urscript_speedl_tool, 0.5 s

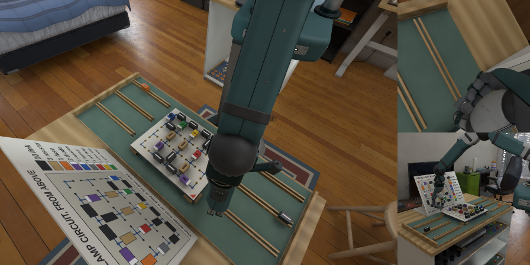R 92 492 168, 21 80 57, -27 60 -75, 11, tips 18 49 120, 22 73 99, 5 76 105. Base. Camera 599, 4 83 56, 100 -5 0

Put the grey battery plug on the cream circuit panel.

speedl(in_tool([-0.033, -0.028, 0.020, -0.01, -0.38, -0.51]), a=5)
rq_move(255)
set_thumb([0.000, 0.000, 0.000])
set_index([0.000, 0.000, 0.000])
set_middle([0.000, 0.000, 0.000])
set_base([0.000, 0.000, 0.000])
